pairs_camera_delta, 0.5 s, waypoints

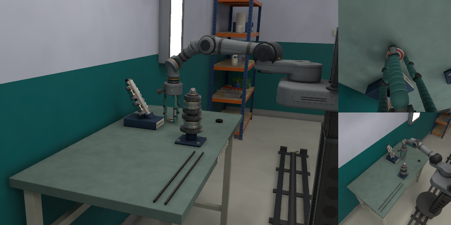R 17 33 1852, -3 97 26, 98 8 -19, 57. Base. Camera 516, 2 -97 -25

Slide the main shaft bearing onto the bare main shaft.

position x=+9 y=-46 z=-39 rotation rx=+0.3 ry=+0.0 rz=-0.1 grip=-9 | base forward=+0 left=+1 turn_left=+0.0
